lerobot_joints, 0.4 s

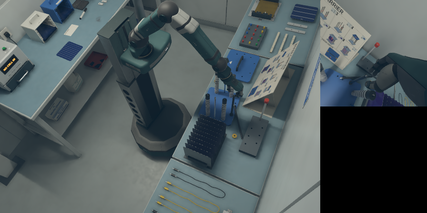R joints -5 37 103 12 3, 627 63 278, -15 2 -99, 99 4 -15, 26, tips 15 26 124, 24 67 125, 6 67 125. Torso joints 814. Base. Camera 945 -739 1564, -41 34 -85, 80 57 -16
{"j1.pos": -4.6, "j2.pos": 36.6, "j3.pos": 103.4, "j4.pos": 11.8, "j5.pos": 3.2, "grip.pos": 27, "thumb_x.pos": 15.1, "thumb_y.pos": 26.3, "thumb_z.pos": 124.0, "index_x.pos": 24.0, "index_y.pos": 67.2, "index_z.pos": 125.2, "middle_x.pos": 6.3, "middle_y.pos": 67.4, "middle_z.pos": 125.4, "t1.pos": 814.3, "forward.pos": 0.0, "left.pos": 0.0, "turn_left.pos": 0.0}

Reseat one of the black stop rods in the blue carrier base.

{"j1.pos": -1.5, "j2.pos": 39.3, "j3.pos": 95.6, "j4.pos": 28.6, "j5.pos": 32.3, "grip.pos": 28, "thumb_x.pos": 15.0, "thumb_y.pos": 25.9, "thumb_z.pos": 124.0, "index_x.pos": 24.0, "index_y.pos": 67.5, "index_z.pos": 125.2, "middle_x.pos": 6.0, "middle_y.pos": 68.0, "middle_z.pos": 125.4, "t1.pos": 814.3, "forward.pos": -0.1, "left.pos": 0.0, "turn_left.pos": 0.0}
